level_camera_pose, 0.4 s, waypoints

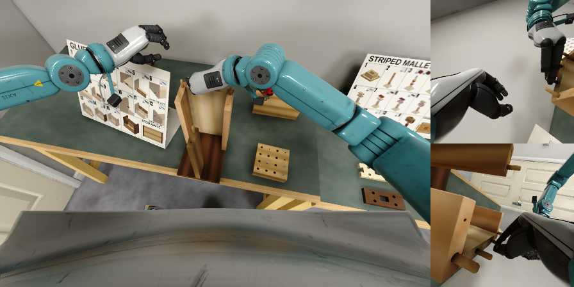R -53 388 410, -32 58 75, -91 3 -41, 0, tips 15 37 124, 16 56 126, 7 45 65. L -148 329 456, 42 65 64, -62 72 -33, 21, tips 15 -29 124, 21 -65 126, 4 -65 126. Base. Head 0 62. Camera 1478, 0 88 47, 100 0 0
R487597352468558575409503459000t500500500i500500500m500500500 L463582364542565564438572467021t500500500i500500500m500500500 B500500500 E500500

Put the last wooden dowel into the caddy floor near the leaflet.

R487597352470555578406500465001t500507497i501492497 L463582364542565564438572468021
